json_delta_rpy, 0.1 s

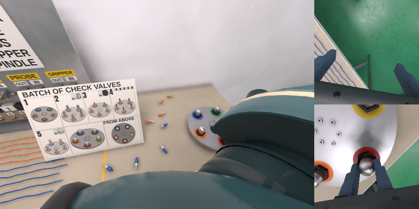R 142 -443 78, 0 0 -100, -88 -47 0, 27. L 237 424 265, 0 0 -100, -42 91 0, 110. Base. Head -34 45. Camera 96 -46 533, 59 -40 -70, -56 -83 0

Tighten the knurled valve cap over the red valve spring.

{"right": {"rotation": {"roll": 0.3, "pitch": -0.2, "yaw": -8.8}, "grip": 0.19}}
